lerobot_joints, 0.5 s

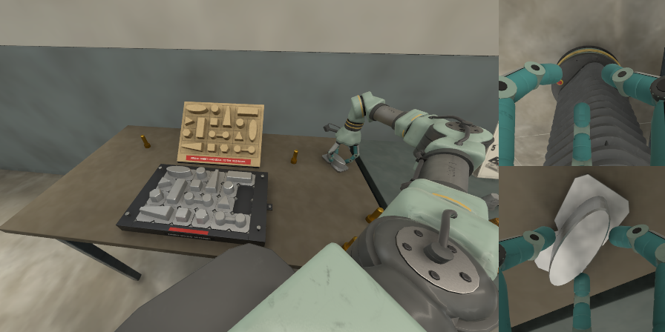R joints 87 86 -94 67 -119 102 -128, 352 -695 6, 0 0 -100, -21 -98 0, 57, tips 0 -36 146, 32 19 146, -31 18 147. L joints 100 76 -92 124 -123 116 -10, 364 378 86, 0 0 -100, 94 -33 0, 43, tips 0 30 146, 26 -15 146, -26 -15 146. Torso joints 322. Base. Camera 93 -47 491, 61 -40 -69, -55 -84 0
{"right_j1.pos": 87.3, "right_j2.pos": 85.7, "right_j3.pos": -93.6, "right_j4.pos": 67.5, "right_j5.pos": -119.3, "right_j6.pos": 101.6, "right_j7.pos": -127.9, "right_grip.pos": 40, "right_thumb_x.pos": 0.0, "right_thumb_y.pos": -36.2, "right_thumb_z.pos": 146.4, "right_index_x.pos": 31.9, "right_index_y.pos": 18.5, "right_index_z.pos": 146.4, "right_middle_x.pos": -31.5, "right_middle_y.pos": 18.3, "right_middle_z.pos": 146.8, "left_j1.pos": 100.4, "left_j2.pos": 76.5, "left_j3.pos": -92.3, "left_j4.pos": 124.1, "left_j5.pos": -122.7, "left_j6.pos": 116.5, "left_j7.pos": -10.4, "left_grip.pos": 30, "left_thumb_x.pos": 0.0, "left_thumb_y.pos": 29.5, "left_thumb_z.pos": 146.4, "left_index_x.pos": 25.6, "left_index_y.pos": -14.7, "left_index_z.pos": 146.4, "left_middle_x.pos": -25.5, "left_middle_y.pos": -14.6, "left_middle_z.pos": 146.2, "t1.pos": 321.8, "forward.pos": 0.0, "left.pos": 0.0, "turn_left.pos": 0.0}

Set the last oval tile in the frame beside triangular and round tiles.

{"right_j1.pos": 86.9, "right_j2.pos": 85.7, "right_j3.pos": -93.7, "right_j4.pos": 67.7, "right_j5.pos": -118.8, "right_j6.pos": 100.9, "right_j7.pos": -127.4, "right_grip.pos": 23, "right_thumb_x.pos": 0.0, "right_thumb_y.pos": -24.2, "right_thumb_z.pos": 146.4, "right_index_x.pos": 21.6, "right_index_y.pos": 12.4, "right_index_z.pos": 146.4, "right_middle_x.pos": -23.7, "right_middle_y.pos": 14.0, "right_middle_z.pos": 146.5, "left_j1.pos": 100.4, "left_j2.pos": 76.4, "left_j3.pos": -92.3, "left_j4.pos": 124.1, "left_j5.pos": -122.7, "left_j6.pos": 116.5, "left_j7.pos": -10.4, "left_grip.pos": 30, "left_thumb_x.pos": 0.0, "left_thumb_y.pos": 29.6, "left_thumb_z.pos": 146.4, "left_index_x.pos": 25.7, "left_index_y.pos": -14.8, "left_index_z.pos": 146.3, "left_middle_x.pos": -25.7, "left_middle_y.pos": -14.6, "left_middle_z.pos": 146.2, "t1.pos": 321.9, "forward.pos": 0.1, "left.pos": 0.2, "turn_left.pos": 0.0}
